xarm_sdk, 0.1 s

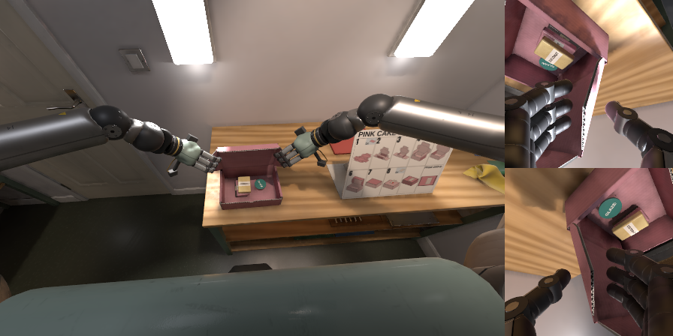R 538 -154 1011, 28 53 -80, -78 61 13, 40, tips 0 -30 145, 23 28 146, 0 28 146, -23 27 147. L 533 124 1008, 29 -52 -81, 79 60 -11, 36, tips 0 28 145, 23 -26 146, 0 -26 147, -23 -27 146. Base. Head -4 54. Camera 128 -5 1503, 58 -4 -81, -7 -100 0
right.set_servo_cartesian([538.3, -154.2, 1010.6, 170.6, 35.9, -133.3])
right.set_gripper_position(268)
right.move_thumb(0.0, -29.8, 145.0)
right.move_index(23.0, 27.7, 146.3)
right.move_middle(0.0, 27.6, 146.4)
right.move_ring(-23.0, 27.3, 146.7)
left.set_servo_cartesian([533.5, 124.0, 1008.4, -172.6, 35.7, 131.5])
left.set_gripper_position(243)
left.move_thumb(0.0, 27.7, 144.7)
left.move_index(23.0, -26.5, 146.1)
left.move_middle(0.0, -26.0, 146.5)
left.move_ring(-23.0, -26.9, 146.1)
base.move(0.0, 0.0, 0.0)
head.move(-3.9, 53.9)

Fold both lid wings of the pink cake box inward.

right.set_servo_cartesian([537.9, -154.3, 1010.9, 170.6, 35.8, -133.3])
right.set_gripper_position(203)
right.move_thumb(0.0, -25.1, 145.0)
right.move_index(23.0, 23.7, 146.3)
right.move_middle(0.0, 22.7, 146.4)
right.move_ring(-23.0, 22.5, 146.7)
left.set_servo_cartesian([533.1, 124.0, 1008.6, -172.7, 35.8, 131.4])
left.set_gripper_position(178)
left.move_thumb(0.0, 22.8, 144.7)
left.move_index(23.0, -22.5, 146.1)
left.move_middle(0.0, -21.2, 146.5)
left.move_ring(-23.0, -22.9, 146.1)
base.move(0.1, 0.0, 0.0)
